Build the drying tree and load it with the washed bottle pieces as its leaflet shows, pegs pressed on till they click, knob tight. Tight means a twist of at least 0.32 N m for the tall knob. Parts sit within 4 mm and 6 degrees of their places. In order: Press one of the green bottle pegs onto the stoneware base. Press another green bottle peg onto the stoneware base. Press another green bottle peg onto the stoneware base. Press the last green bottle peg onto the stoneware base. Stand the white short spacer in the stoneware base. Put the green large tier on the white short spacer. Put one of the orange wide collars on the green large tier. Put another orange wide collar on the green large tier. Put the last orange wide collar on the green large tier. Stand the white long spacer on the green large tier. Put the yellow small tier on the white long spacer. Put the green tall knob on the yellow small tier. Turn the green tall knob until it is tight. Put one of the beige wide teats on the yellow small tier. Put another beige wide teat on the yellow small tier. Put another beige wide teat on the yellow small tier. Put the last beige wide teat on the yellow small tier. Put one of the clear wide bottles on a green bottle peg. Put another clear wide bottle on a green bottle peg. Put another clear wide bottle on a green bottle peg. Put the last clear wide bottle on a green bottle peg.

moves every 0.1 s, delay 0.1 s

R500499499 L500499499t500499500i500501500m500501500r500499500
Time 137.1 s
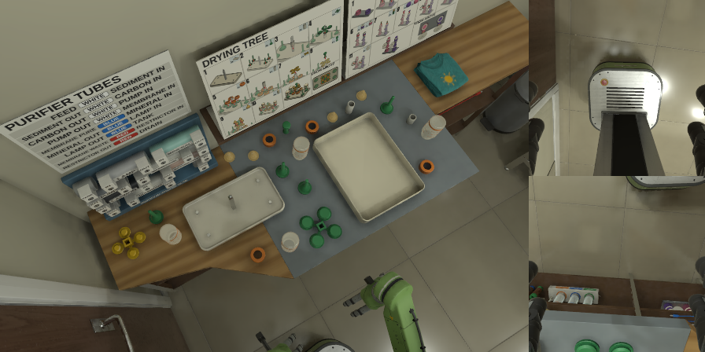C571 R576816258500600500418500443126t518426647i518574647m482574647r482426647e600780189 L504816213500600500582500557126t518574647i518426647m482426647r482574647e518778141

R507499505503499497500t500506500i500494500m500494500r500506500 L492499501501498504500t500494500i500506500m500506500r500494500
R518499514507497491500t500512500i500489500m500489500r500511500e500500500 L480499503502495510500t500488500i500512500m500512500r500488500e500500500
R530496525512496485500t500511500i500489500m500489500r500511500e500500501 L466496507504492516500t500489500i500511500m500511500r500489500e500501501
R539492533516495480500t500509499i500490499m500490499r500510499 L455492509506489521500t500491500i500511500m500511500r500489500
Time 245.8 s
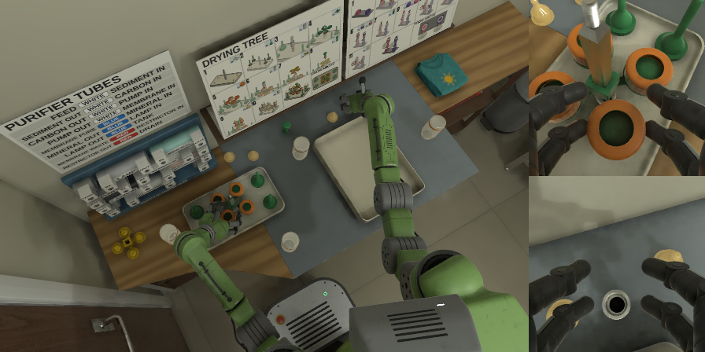C571 R580829438486579560597500522041t518471647i518529647m482529647r482471647e591777324 L465823324535574557585500447048t518532646i518468647m482468647r482532647e491792230

R500507498
L498502499m500506498
R500498499
hold
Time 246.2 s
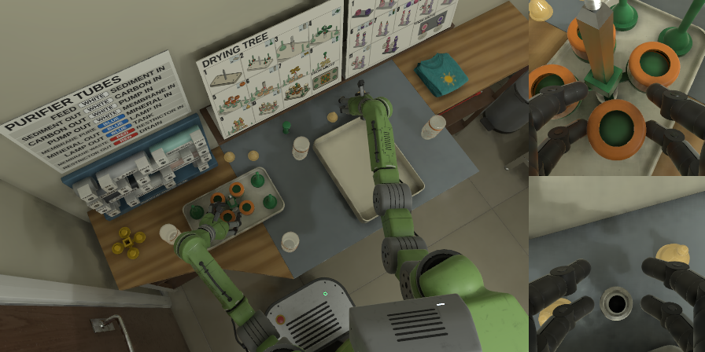C571 R580832438486579560597500522041t518471647i518529647m482529647r482471647e591778323 L465825324535574557585500447048t518532646i518468647m482468646r482532647e491793230

Lm500506499
hold
Rt500503500i500497500m500497500r500503500 Lt500503500i500497500m500503500r500497499
Rt500505500i500495500m500495500r500505500 Lt500509500i500491500m500496500r500504499
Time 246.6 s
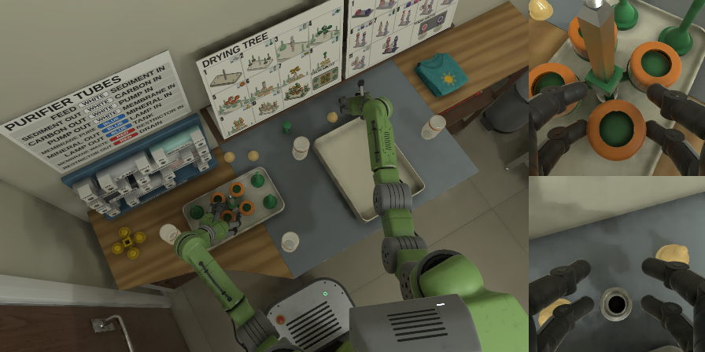C571 R580832438486579560597500522041t518471647i518529647m482529647r482471647e591778324 L465825324535574557585500447048t518532646i518468647m482468646r482532647e491793230

R500498498t500505500i500495500m500495500r500505500 Li500492500m500495500r500505499
Rt500505500i500495500m500495500r500505500 Lm500494500r500506500
Rt500505500i500495500m500495500r500505500 Lm500495500r500505500
R500498499t500503499i500494499m500495499r500505499 Lm500496500r500504501
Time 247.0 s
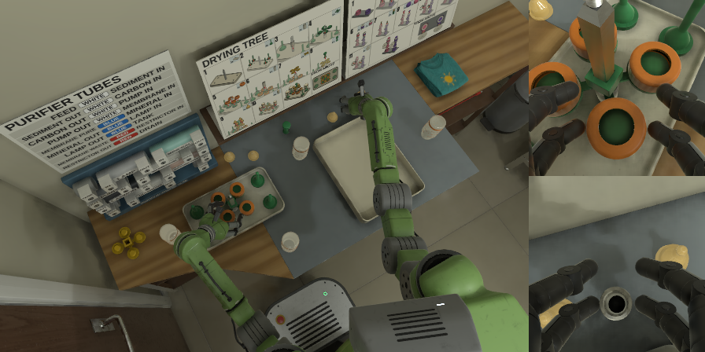C571 R580832438486579560597500522029t518478647i518523647m482523647r482477647e591778323 L465825324535574557585500447064t518540646i518460647m482463646r482538646e491793230

Rt500512496i500482494m500482494r500518494
Rt500503500i500496499m500496499r500505499
Rt500507498i500490496m500487495r500514495
R500496498t500494502i500508503m500500501r500500501 L500498498
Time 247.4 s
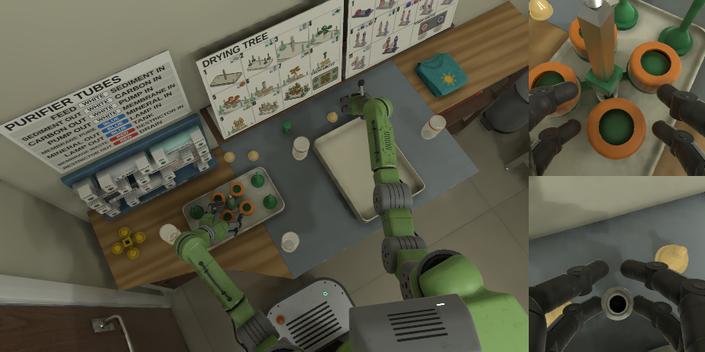C571 R580832438486579560597500522010t518486645i518512644m482520646r482480646e591778324 L465825324535574557585500447064t518540646i518460647m482460646r482541647e491793230

R500485498i500508503 L500491498
R500472496502499500500 L499483498
R497466491508496502500m500498500 L498474498e496494505
R493469484514493504500r500502499 L498467498
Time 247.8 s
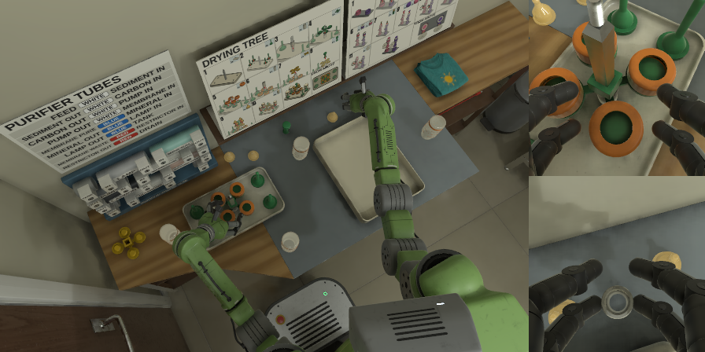C571 R580824438485578561597500523022t518481646i518519647m482521647r482479648e591777323 L464821324535574557585500447065t518540646i518460647m482460646r482541647e491792231

R487473476521489507500 L493463496500498501500
R482476469525486509500m500498499r500503499 L487465494499495501500
R478474461520485508500m500497499 L477474492499492501500
R475468457510486505500r500503499 L468484492498490500500
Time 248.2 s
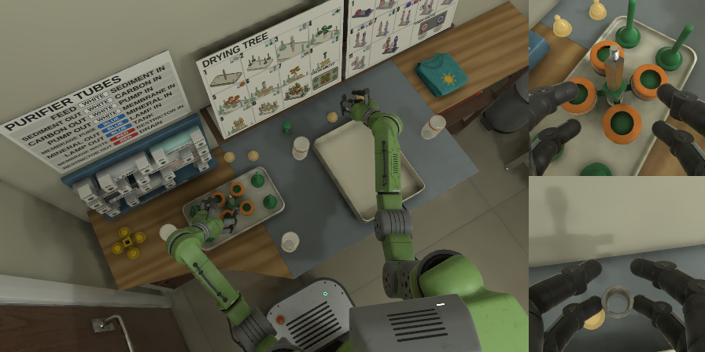C571 R574813428468555577592500538023t518481646i518519647m482521647r482479647e593789306 L461807323532575558587501451065t518540646i518460647m482460646r482541647e489787232

R471466459493489497500m500497499 L460494492498488500500
R469468462479492489500 L457500491497486501500
R469466461474492485500 L456504491497485502500
R469466457476490485500m500497499r500503499e483461521 L457504491497485502500
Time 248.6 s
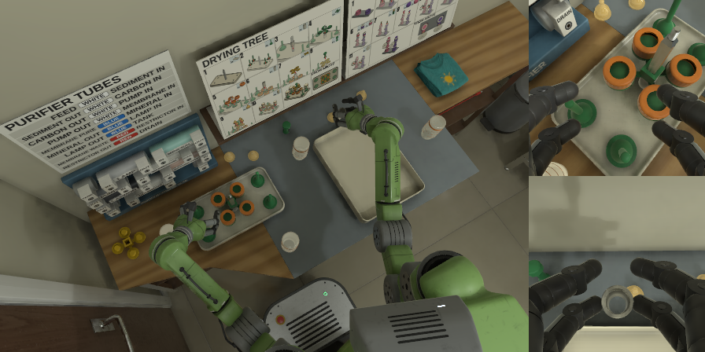C571 R562800411462567564586500551023t518481646i518519647m482520647r482480647e591788298 L444805319521577560595499468065t518540646i518460647m482460646r482541647e484784233

R466467455483486488500 L456503491497485501500
R462470456490483493500m500496499 L455501491498485501500e483500505
R458475454496480498500r500504499 L456503491497485501500
R455478452499480501500m500496498 L456504491497485501500
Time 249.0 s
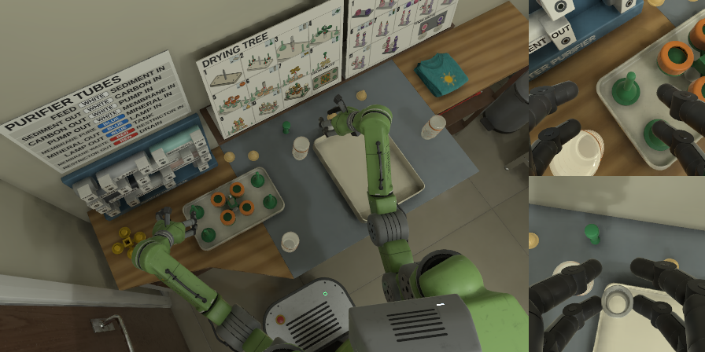C571 R547788393463582543575499567023t518481646i518519647m482520647r482480647e585776302 L425806316508580560599499488065t518541646i518460647m482460646r482541647e478783235

R454481452500482502500e489499485 L456503491497485501500e490497503
R452484453500486502500r500504498 L457501490497485501500e483495505
R450488456500491502500m500496499 L457501490497485501500
R448491459 L456500490497485501500
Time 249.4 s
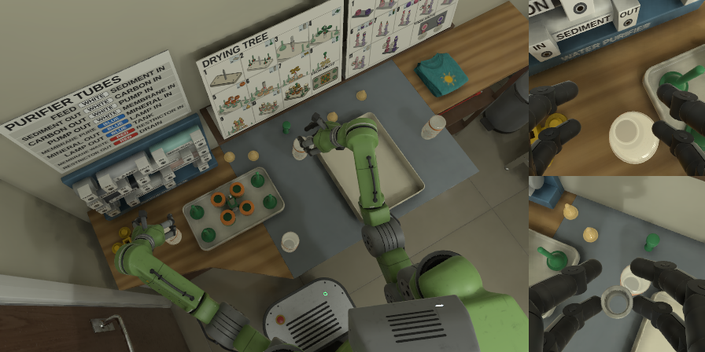C571 R528781374453581535558499581023t518481646i518519647m482520646r482480646e580775295 L407807313496583556600499508065t518541646i518460647m482460646r482541647e470781237

R446495461500500501500r500504499 L456502489497484501500
R445499463500504501500 L456503489497485500500
R444503464500506501500r500505499 L457506489497485500500
R442504464500507501500 L458510490497485500500
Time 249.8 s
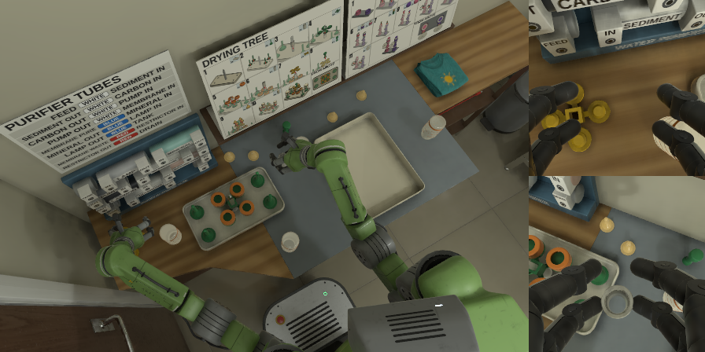C571 R505779359453580536560500580023t518481646i518519647m482520646r482480646e573776288 L388809309486585551596499529065t518541646i518460647m482460646r482541647e462777239

R443504465501507502500r500505499 L465519492498487501500
R444504467501507502500m500495499 L472527495498490501500
R446504468501507501500 L482531497499493501500
R450503471501507501500r500505499 L490528498
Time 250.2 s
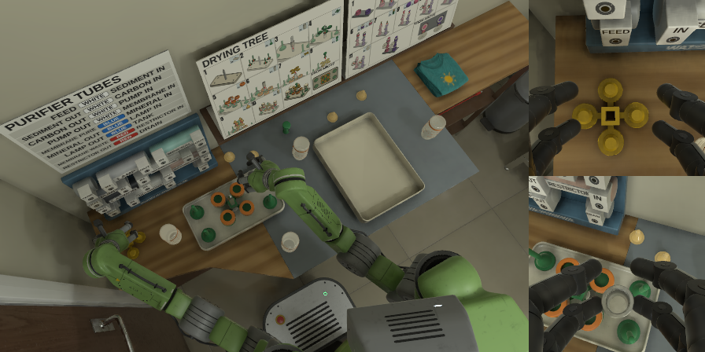C571 R478782344457579542569499572023t518481646i518519647m482520646r482480646e559774282 L373819306478587544589499545065t518541646i518460647m482460646r482541647e453776241

R461502477500505501500m500495499 L497524499500498501500
R473501483500503501500 L500517500
R487499492r500505499 L502509501
R497500497
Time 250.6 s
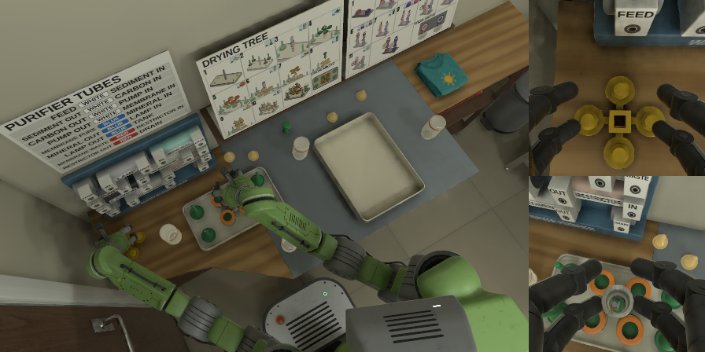C571 R465783337459579545573499568023t518481646i518519647m482520647r482480647e552772280 L371827306477587544589500546065t518541646i518460647m482460646r482541647e453778241

R502499500500500501500
hold
hold
R501499499m500494499
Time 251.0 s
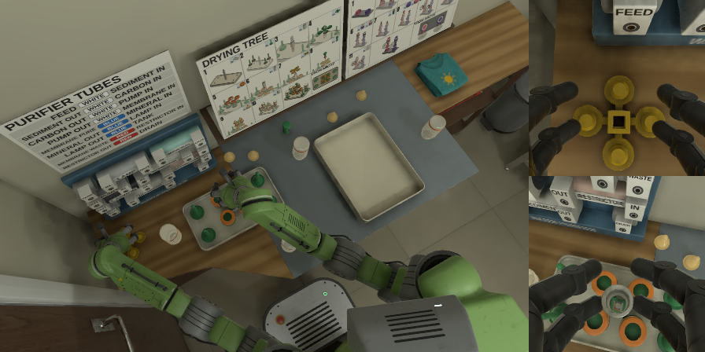C571 R465783337458579545573500568023t518481646i518519647m482520647r482480647e551772280 L371827306477587544589500546065t518541646i518460647m482460646r482541647e453778241

L502499500
R502499500 L503498500
R503499500
Rr500506498
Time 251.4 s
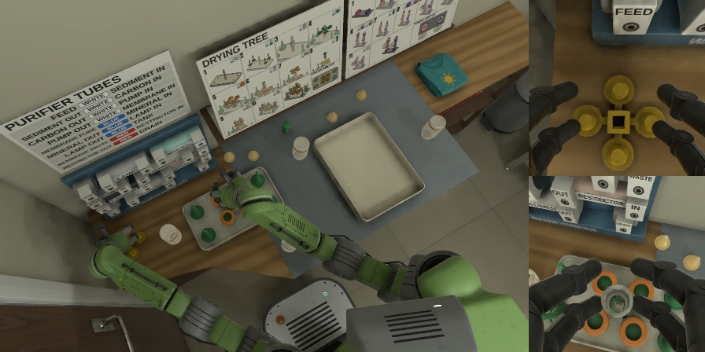C571 R465783337458579545573500568023t518481646i518519647m482520647r482480647e551772280 L371827306477587544589500546065t518541646i518460647m482460646r482541647e454779241

hold
hold
R502506498m500495498e505499498 L502503499t500494500i500506500m500506500r500494500e500495501
R503512497e507503497 L503507500t500489500i500511500m500511500r500489500e500497500
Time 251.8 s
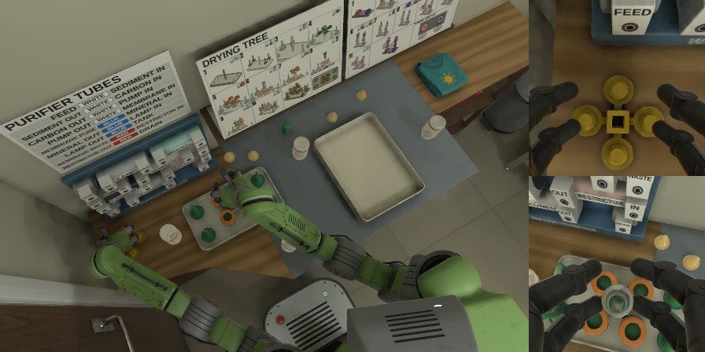C571 R465783337458579545573500568023t518481646i518519647m482520647r482480647e551772280 L372827306477587544589500546064t518540646i518460647m482460646r482541647e454779241

R504515497e506508497 L503509500t500488500i500512500m500512500r500488500e500498501
R504517498e501506499 L503511500i500507500m500507500e500506501
R502518499m500494498 L501510500t500492498i500512497m500511498r500488497
R502523498 L501513500t500498500i500502500m500501500r500498500
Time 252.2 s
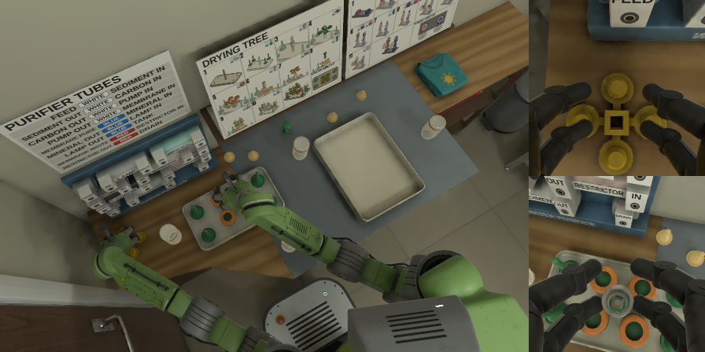C571 R466789336458579545573500568023t518481646i518519647m482520647r482480647e554774278 L372832306477587544589500546040t518528646i518472647m482472646r482528647e454778241

R502531499 L500512500t500498500i500504500m500503500r500496500
R502537499 L501512500t500487497i500517495m500518495r500482495
R502535499 L502510499t500499501i500500501m500501501r500500501
R501527499 L501508500r500505501
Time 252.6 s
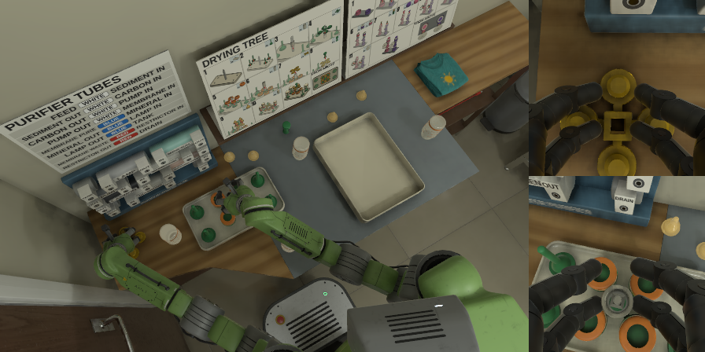C571 R466803336459579545573500568023t518481646i518519647m482520647r482480647e557779277 L372837306477587544589500546018t518518645i518484644m482484644r482516644e454780241

R501519499 L501506500r500510503
R501513500 L502508500r500510503
R501506500 Lt500501500i500499500r500511504
Rm500494498 Lr500512504
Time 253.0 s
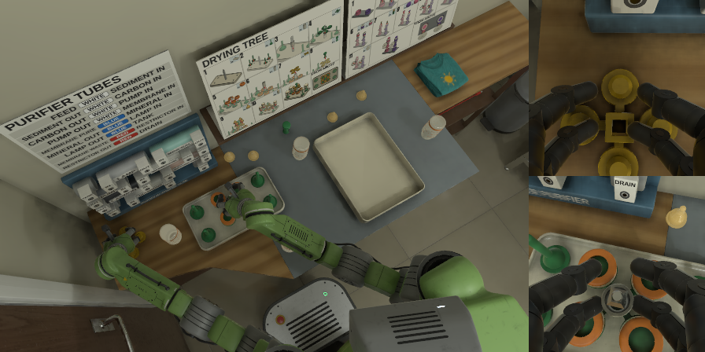C571 R466810336458579545573500568023t518481646i518519647m482520647r482481647e559783276 L371838306477586544589500546032t518524647i518476647m482476647r482518644e453780241

R500500500 Lr500514505
Lr500515505
Lr500516505
Lr500517505
R501500501 Lr500518505
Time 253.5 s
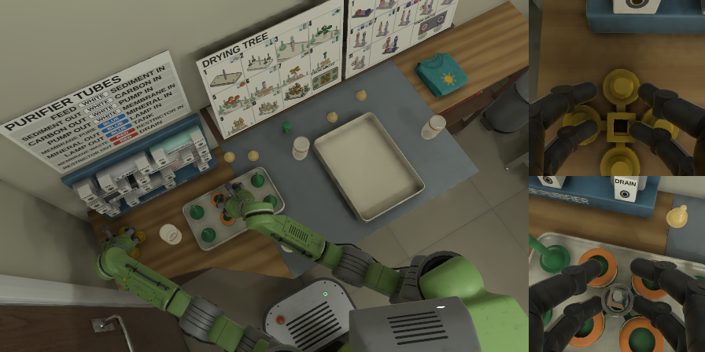C571 R466810336458579545573500568023t518481646i518519647m482520647r482481647e559783276 L371838306477587544589500546033t518524647i518476647m482476647r482519644e453780241

L504509500r500518505
Rm500494498 Lr500518505
R500500500 Lr500517504
hold
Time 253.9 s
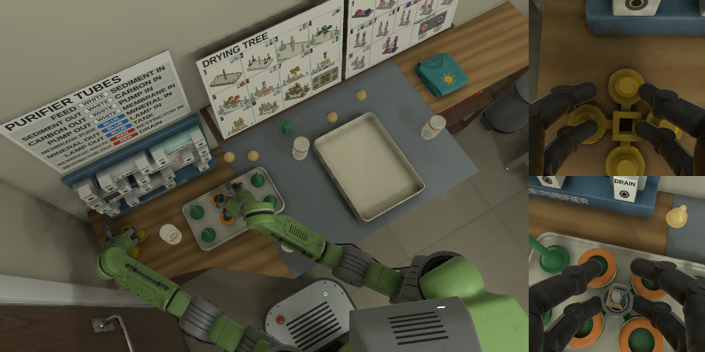C571 R466810336458579545573500568023t518481646i518519647m482519646r482481647e559783276 L371837306477586545589500546033t518524647i518476647m482476647r482524646e453780242

hold
hold
Lr500512503
Lr500510503
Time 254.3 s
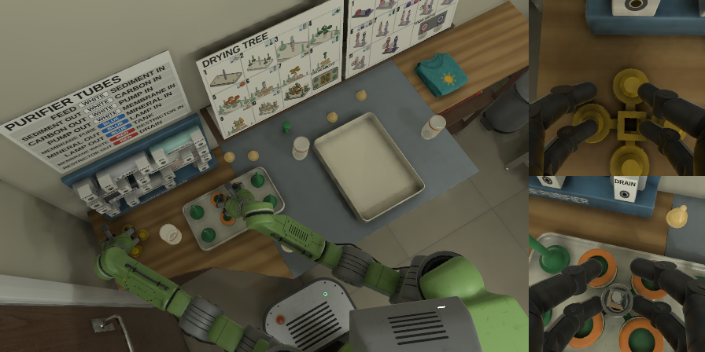C571 R466810336458579545573500568023t518481646i518519647m482519646r482481647e558783276 L371837307477586545589500546033t518524647i518476647m482476647r482529647e453780242

Lr500508503
hold
Lr500506502
Lr500505502
L506513501r500504502
Rm500495498 L512519504r500503502
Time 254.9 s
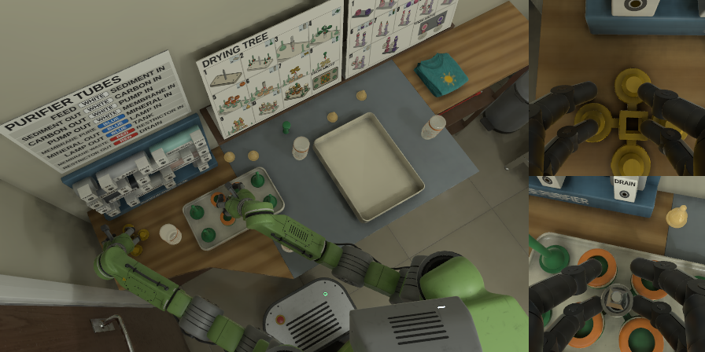C571 R466810336458579545573500568023t518481646i518519647m482519646r482481647e558783276 L371837307477586545589499546033t518524647i518476647m482476647r482530648e453780242

L514521505r500503502
Lr500506503
L506520499
Rm500495499 L504519498r500514506
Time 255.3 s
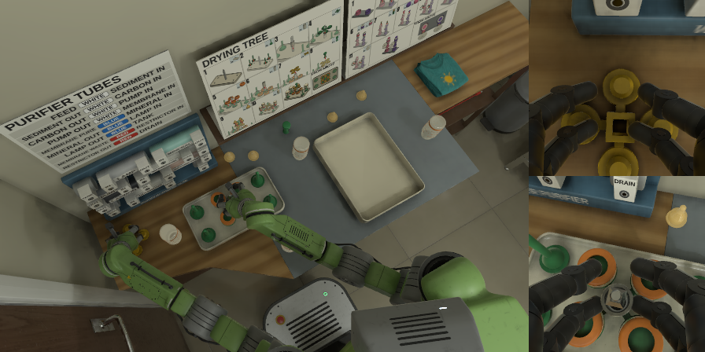C571 R466810336458579545573500568023t518481646i518519647m482519646r482480647e558783276 L374838309477586545589500546033t518524647i518476647m482476647r482518644e455781242

Lr500516506
Rt500494500i500506499m500501499r500499498 Lt500494500i500506500m500505500r500503504
Rt500490500i500510500m500507499r500494499 Lr500501503
Rt500492500m500508499r500492499 Lt500495500m500505500r500501503
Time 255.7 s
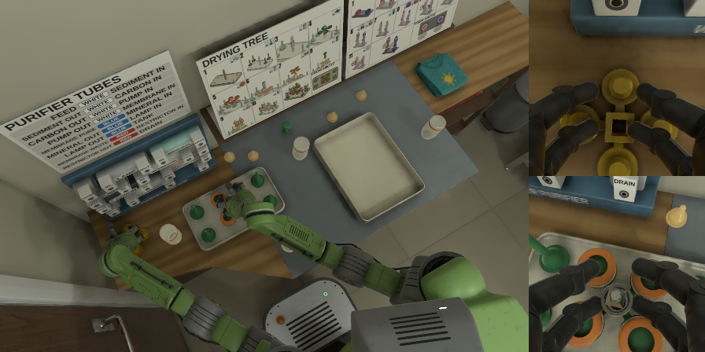C571 R466810336458579545573500568029t518477646i518522646m482520646r482479646e558783276 L374838309477586545589500546027t518521647i518479647m482478647r482517644e455781242

Rm500508500r500493500 Lt500493498i500510497m500511497r500495501
Rm500505501r500495501 Lt500486495i500520492m500520492r500486497
Lt500501500i500499500m500501500r500506505
Rm500501501r500499501 Li500492503r500509506
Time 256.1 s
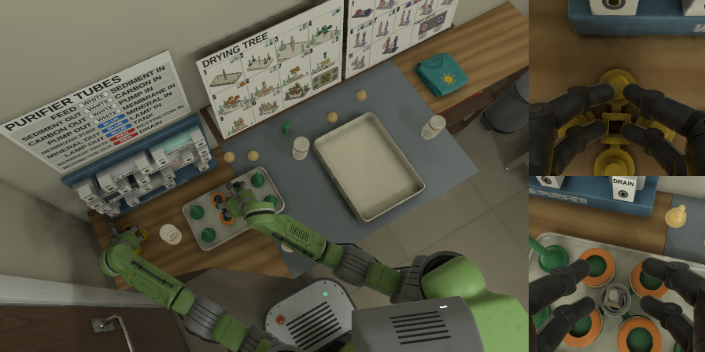C571 R466810336458579545573500568042t518471646i518529647m482529646r482471646e558783276 L374840308477587544589500546001t518510644i518493643m482490643r482507641e455782242

Lm500491504r500514507
Lm500496501r500515507
Lm500495501r500517507
Lr500519507
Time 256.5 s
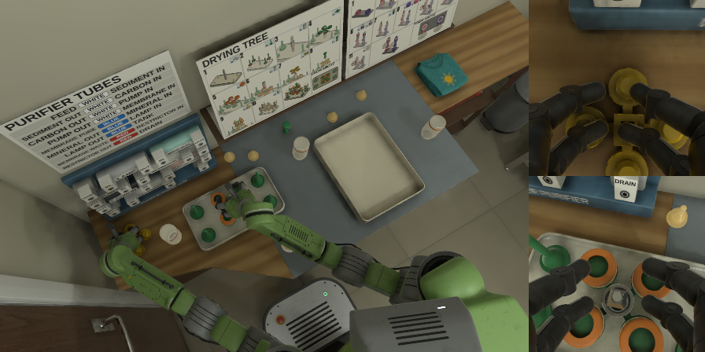C571 R466810336458579545573500568042t518471646i518529647m482529647r482471647e558783276 L374840308477587544589500546019t518518646i518483647m482485646r482509642e455782242

Lm500494502r500521508
Lr500523508
Lm500493502r500525508
Lr500526508
R500501501 L504512500m500492503r500528508
Lm500492503r500529507
Lm500491503r500529507
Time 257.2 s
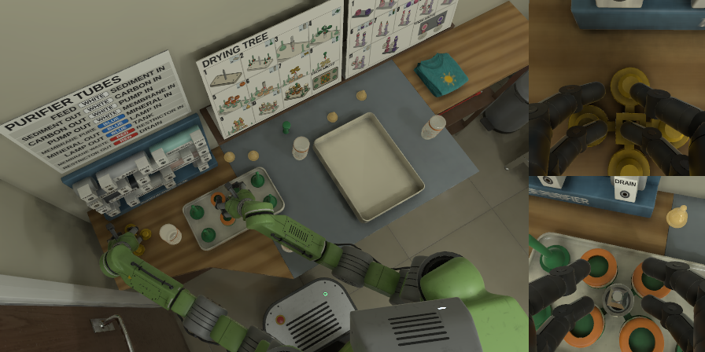C571 R466810336458579545573500568042t518471646i518529647m482529647r482471647e558783276 L374839308476586544589500546020t518518646i518482647m482484646r482511645e455782242

Lr500530506
Lm500490503r500531506
Lr500532505
Lm500489503r500532505
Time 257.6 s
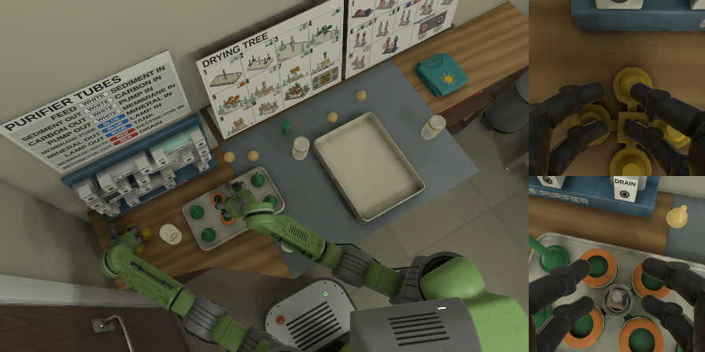C571 R466810336458579545573500568042t518471646i518529647m482529647r482471647e558783276 L374839308476586544589501546020t518518646i518482647m482485646r482514646e455782242

Lm500488503r500532505
R501496501 L505511500m500487503r500533504
R502485501 L505501500m500486503
R503472501 L505489500m500485504
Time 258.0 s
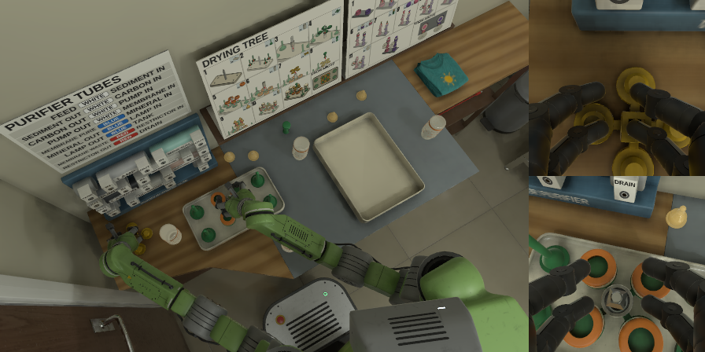C571 R466809336458579545573500568042t518471646i518529647m482529647r482471647e558783276 L374839308476587544589500546020t518518646i518482647m482486645r482519647e455782242

R503459500e493486504 L506473501m500487503
R502455501e489484506 L509456502m500502499r500505500e502491500
R502460506499497500500e491490505 L518450503500500501500m500509498r500481498e510491500
R499473513500494500500e490486513 L527452505m500509498r500474497e507496501
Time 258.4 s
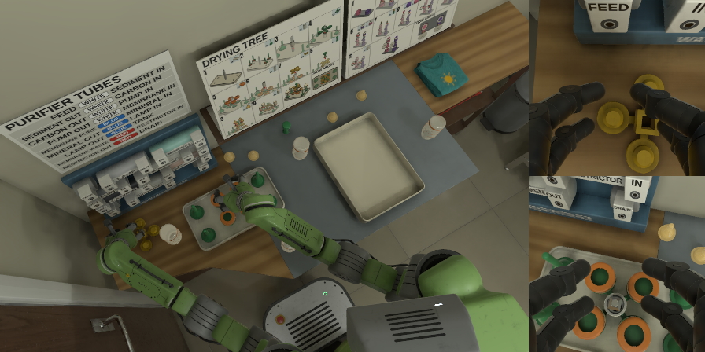C571 R466794337458579545573500568042t518471646i518529647m482529647r482471647e556778277 L376827309477587544589500546020t518518646i518482647m482474648r482545650e457779242

R491484519505492505500 L534457510500499500500m500506499r500477496
R486495522509491510500 L540465514
R491505526510492512500 L546472516r500495499
R501514530508494510500 L551477516500499499500
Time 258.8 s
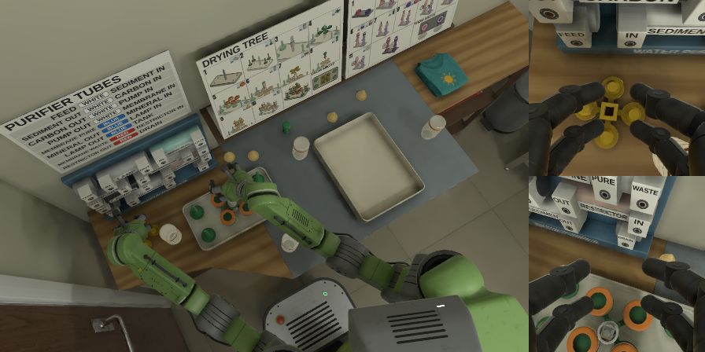C571 R462788345447572545565500576042t518471646i518529647m482529647r482471647e554777281 L390811313475586544588501547020t518518646i518482647m482482647r482519647e464779242

R515524533503497504500 L553481515
R525532534499499498500 L552483515
R530537537497501495500 L550485517499499500500
R531539539496501495500 L549486517
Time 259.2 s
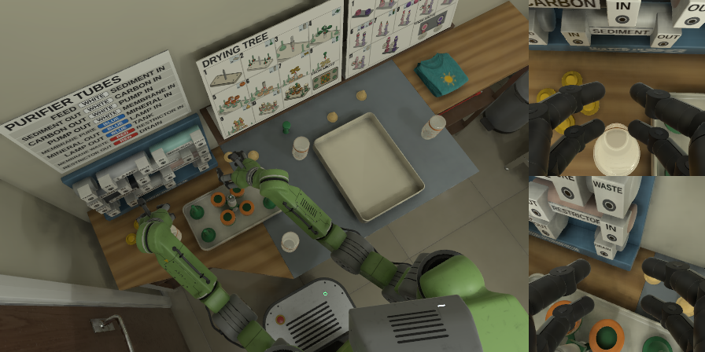C571 R469801361444570544562499579042t518471646i518529647m482529647r482471647e560783287 L413803320474586543587501549020t518518646i518482647m482482647r482518647e478779242

R534537540495502495500 L551486517500499499500
R536533540496504495500 L552486517
R537529539497506496500 L552486516500499499500
R538524541498508497500 L552486515e517497505
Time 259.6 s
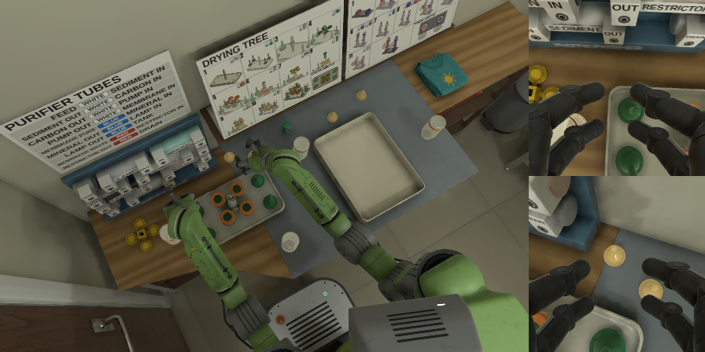C571 R481814375450576542564500576042t518471646i518529647m482529647r482471647e562784292 L431798327474586543587501550020t518518646i518482647m482482647r482518647e485778242

R539518545499511498500 L552485515e516496507
R541513548500514499500e502499512 L552484516500499500500e515499512
R542507547501518500500 L549485516
R542503544501520501500 L544490513499499499500
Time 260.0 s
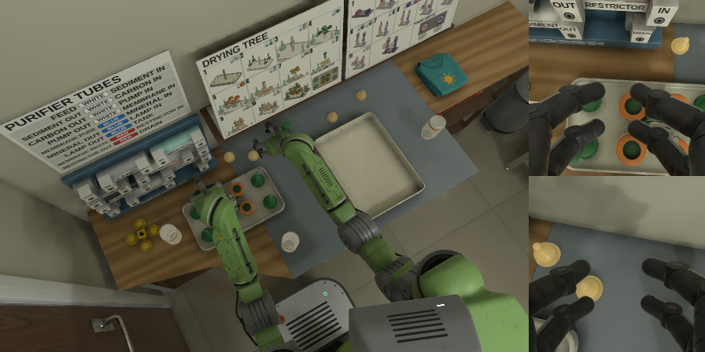C571 R498821394459578548576500565042t518471646i518529647m482529647r482471647e565784300 L452792333473586543586501552020t518518646i518482647m482482647r482518647e492777244

R537494543503521502500 L538495511
R532491540504520501500 L530504507
R524490531504516501500 L518513504
R516493521503511501500 L508515501
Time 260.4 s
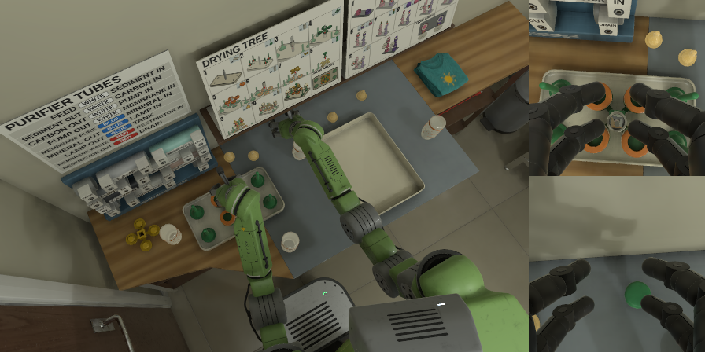C571 R513820412473576560591500542042t518471646i518529647m482529647r482471647e567781306 L467791338473587542585501552020t518518646i518482647m482482647r482518647e498776246

R507496509502506500500 L502509499
L500503498501500500500
hold
hold
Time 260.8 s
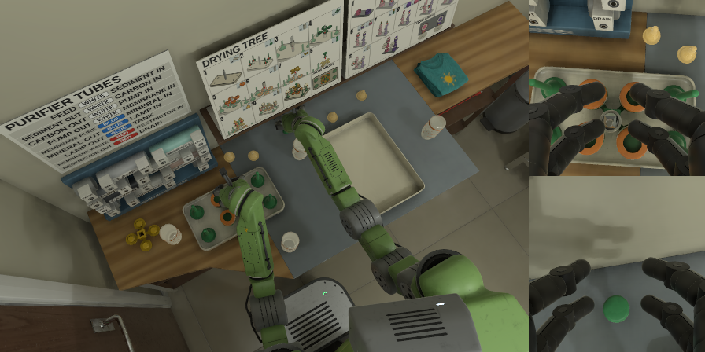C571 R516819417477574563594500535042t518471646i518529647m482529647r482471647e567780309 L468795338473587542585501552020t518518646i518482647m482482647r482518647e498778245

R500499499
hold
hold
L499500499
hold
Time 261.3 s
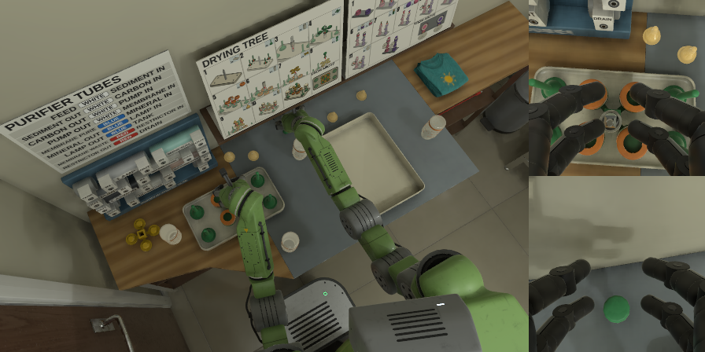C571 R516819417477574563594500535042t518471646i518529647m482529647r482471647e566780309 L468795338473587542585501552020t518518646i518482647m482482647r482518647e498778245

L500499499
hold
Lt500501500i500499500m500499500r500501500
L495492498t500507500i500493500m500494500r500506500
L487482498
L473485499501501501500
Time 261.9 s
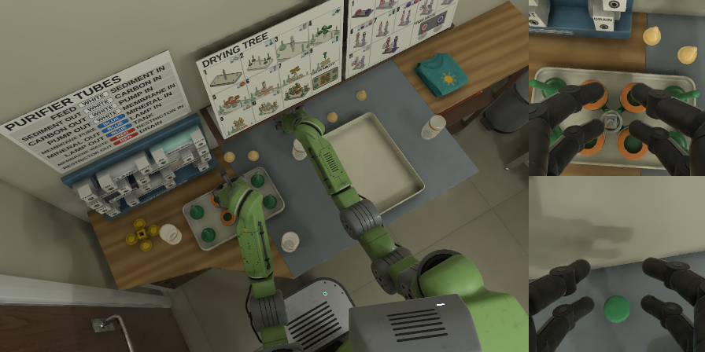C571 R516819417477574563594500535042t518471646i518529647m482529647r482471647e566780309 L467794338473587542585501552024t518520646i518480647m482480647r482520647e498778246

L460499500502502501500t500501500
L448514499503503501500
L439520498504503502500
L436522494504503502500
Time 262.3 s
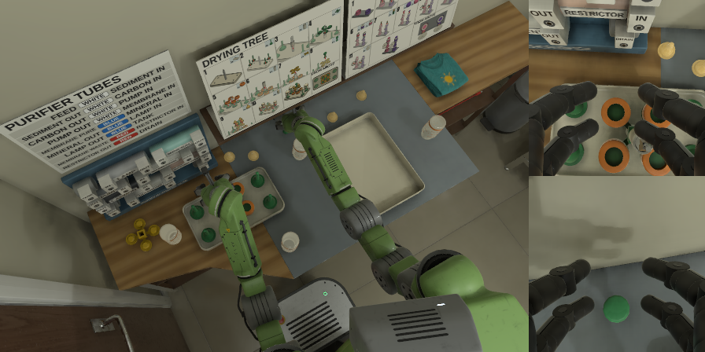C571 R516819417477574563594500535042t518471646i518529647m482529647r482471647e566780309 L452793338474586545587500550033t518525646i518475647m482476647r482524647e492777247

L438521490504503502500
L440522486504503502500
L442523482504503503500
L443524477504503503500
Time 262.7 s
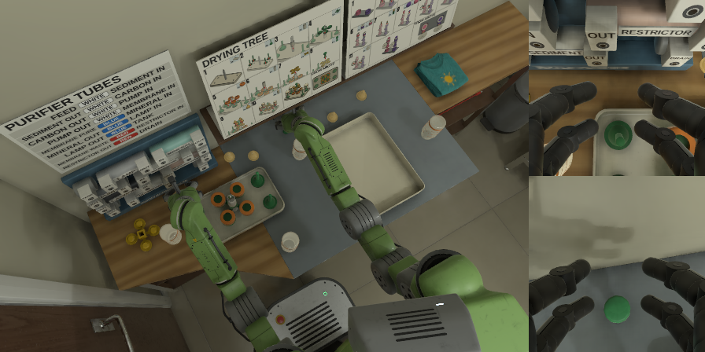C571 R516819417477574563594500535042t518471646i518529647m482529647r482471647e566780309 L426802336475583550589500546033t518525646i518475647m482476647r482524647e482781246

L444523473504503503500
L445523468504503502500
L446524463503503502500
L452525465503503502500
